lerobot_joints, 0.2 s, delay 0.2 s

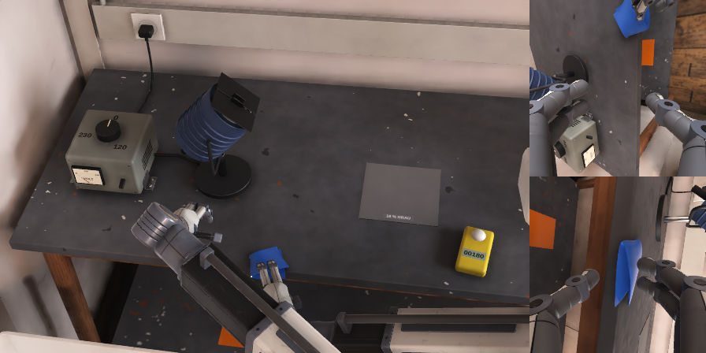R joints -38 69 84 -73 -55 99, 626 36 6, 84 -34 -43, 40 -16 90, 40, tips 0 -28 145, 12 28 147, -12 28 147. L joints 10 99 145 32 -82 -62, 689 152 182, 36 -46 -81, -50 64 -59, 60, tips 0 39 146, 12 -38 147, -12 -38 147. Torso joints 664. Camera -282 581 1453, 59 -36 -73, -57 -82 -6
{"right_j1.pos": -37.9, "right_j2.pos": 68.8, "right_j3.pos": 83.7, "right_j4.pos": -73.4, "right_j5.pos": -54.7, "right_j6.pos": 99.0, "right_grip.pos": 31, "right_thumb_x.pos": 0.0, "right_thumb_y.pos": -28.5, "right_thumb_z.pos": 145.2, "right_index_x.pos": 11.5, "right_index_y.pos": 28.3, "right_index_z.pos": 146.7, "right_middle_x.pos": -11.5, "right_middle_y.pos": 28.3, "right_middle_z.pos": 146.7, "left_j1.pos": 9.8, "left_j2.pos": 99.0, "left_j3.pos": 145.4, "left_j4.pos": 31.5, "left_j5.pos": -81.7, "left_j6.pos": -61.5, "left_grip.pos": 48, "left_thumb_x.pos": 0.0, "left_thumb_y.pos": 39.0, "left_thumb_z.pos": 145.5, "left_index_x.pos": 11.5, "left_index_y.pos": -38.1, "left_index_z.pos": 146.9, "left_middle_x.pos": -11.5, "left_middle_y.pos": -38.2, "left_middle_z.pos": 146.7, "t1.pos": 663.6}

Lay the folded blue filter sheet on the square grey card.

{"right_j1.pos": -35.9, "right_j2.pos": 69.1, "right_j3.pos": 92.6, "right_j4.pos": -73.6, "right_j5.pos": -52.9, "right_j6.pos": 98.1, "right_grip.pos": 20, "right_thumb_x.pos": 0.0, "right_thumb_y.pos": -20.9, "right_thumb_z.pos": 144.3, "right_index_x.pos": 11.5, "right_index_y.pos": 21.8, "right_index_z.pos": 145.8, "right_middle_x.pos": -11.5, "right_middle_y.pos": 21.8, "right_middle_z.pos": 145.8, "left_j1.pos": 9.8, "left_j2.pos": 99.0, "left_j3.pos": 145.4, "left_j4.pos": 31.5, "left_j5.pos": -81.7, "left_j6.pos": -61.5, "left_grip.pos": 48, "left_thumb_x.pos": 0.0, "left_thumb_y.pos": 39.3, "left_thumb_z.pos": 145.6, "left_index_x.pos": 11.5, "left_index_y.pos": -37.7, "left_index_z.pos": 146.9, "left_middle_x.pos": -11.5, "left_middle_y.pos": -37.8, "left_middle_z.pos": 146.7, "t1.pos": 663.6}
